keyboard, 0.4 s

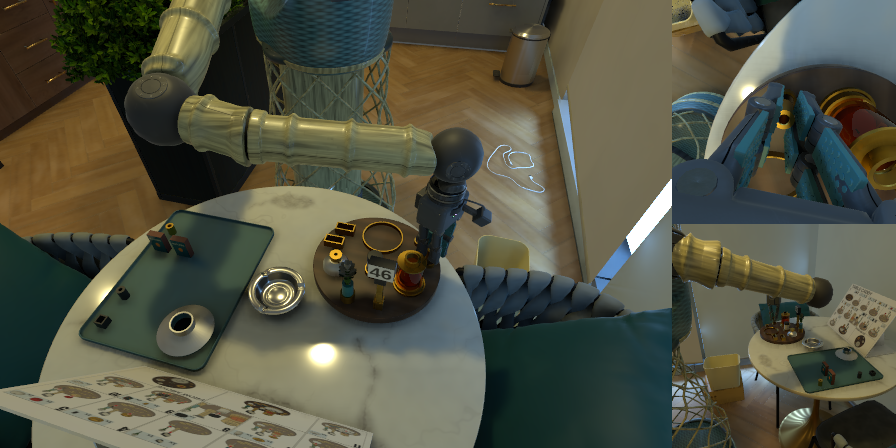R 179 610 509, 0 100 0, -72 0 -70, 13. Camera 1431, -2 72 69, 100 3 0

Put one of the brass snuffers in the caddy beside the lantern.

> a1 f6 x6
